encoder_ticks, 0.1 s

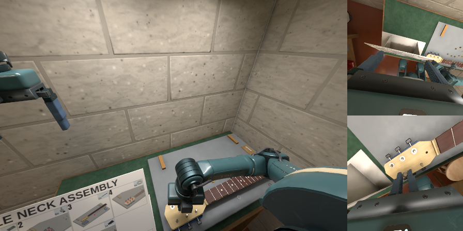R joints 42 44 -71 137 -125 100 -76, 266 -133 107, 1 2 -100, -35 -93 -2, 14. L joints 122 42 -91 99 117 -106 60, 414 184 448, 0 0 -100, 0 -100 0, 110. Torso joints 444. Base. Head -22 32. Camera 112 -33 610, 79 -32 -53, -37 -93 0
2530,2547,1237,3602,623,3191,1184,14,3440,2529,1007,3171,3383,842,2731,110,444,0,0,2048,1798,2413

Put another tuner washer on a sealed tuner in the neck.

2520,2487,1205,3589,587,3207,1223,11,3440,2529,1008,3171,3383,843,2731,110,444,0,0,2048,1798,2413
